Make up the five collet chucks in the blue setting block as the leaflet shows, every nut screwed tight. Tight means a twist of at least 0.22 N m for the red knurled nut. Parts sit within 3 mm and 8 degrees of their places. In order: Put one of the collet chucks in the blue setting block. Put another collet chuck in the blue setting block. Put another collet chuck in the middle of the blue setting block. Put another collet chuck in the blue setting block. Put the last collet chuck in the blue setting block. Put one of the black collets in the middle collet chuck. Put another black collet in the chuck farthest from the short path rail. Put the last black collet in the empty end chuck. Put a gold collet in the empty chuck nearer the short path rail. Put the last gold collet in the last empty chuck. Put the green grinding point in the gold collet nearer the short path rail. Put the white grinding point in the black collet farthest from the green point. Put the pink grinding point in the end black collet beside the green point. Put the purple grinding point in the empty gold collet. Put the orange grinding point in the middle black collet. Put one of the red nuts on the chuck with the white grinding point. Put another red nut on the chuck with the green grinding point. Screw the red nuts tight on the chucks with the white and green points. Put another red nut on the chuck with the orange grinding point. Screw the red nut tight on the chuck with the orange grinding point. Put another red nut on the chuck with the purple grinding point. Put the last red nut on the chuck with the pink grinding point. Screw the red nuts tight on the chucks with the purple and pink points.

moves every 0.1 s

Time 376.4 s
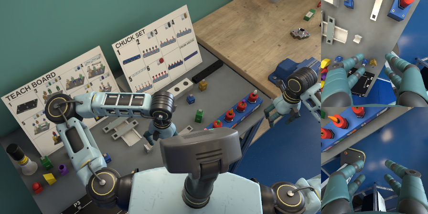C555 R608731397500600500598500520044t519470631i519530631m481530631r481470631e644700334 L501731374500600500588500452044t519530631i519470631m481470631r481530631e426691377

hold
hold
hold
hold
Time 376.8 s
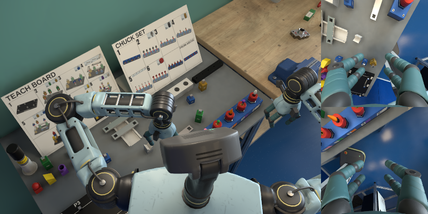C555 R608731397500600500598500520044t519470631i519530631m481530631r481470631e644700333 L501731373500600500588500452044t519530631i519470631m481470631r481530631e426691378

hold
hold
L499500499
hold
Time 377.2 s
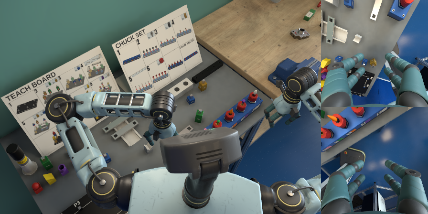C555 R608731397500600500598500520044t519470631i519530631m481530631r481470631e644700334 L501731373500600500588500452044t519530631i519470631m481470631r481530631e426691378

hold
hold
hold
hold
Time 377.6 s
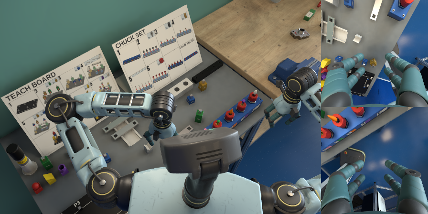C555 R608731397500600500598500520044t519470631i519530631m481530631r481470631e644700334 L501731373500600500588500452044t519530631i519470631m481470631r481530631e426691378

done
